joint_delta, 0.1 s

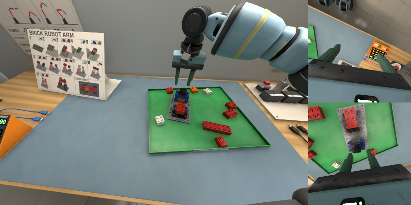R joints 139 28 -90 78 100 -98 66, 607 -165 113, 1 0 -100, 27 96 1, 41. L joints 49 136 20 110 -35 100 -151, 333 349 319, 0 0 -100, 0 100 0, 110. Torso joints 248. Base. Head -5 45. Camera 242 -8 368, 70 -6 -71, -9 -100 0

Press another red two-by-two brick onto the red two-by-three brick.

R494439499394490498369500 L501500500500500500500500 B500500500
